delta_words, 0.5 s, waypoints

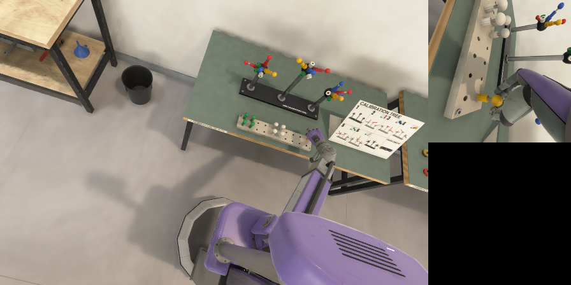R 831 1164 510, 54 74 39, -58 0 81, 30, tips 15 25 122, 24 69 123, 6 70 123, -9 32 78, -18 32 70. Base. Camera 1960, 19 92 34, 98 -20 0

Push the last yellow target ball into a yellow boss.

R up 1 close 10t500502500i500494500m500490500r500500499l500500500 B500500500
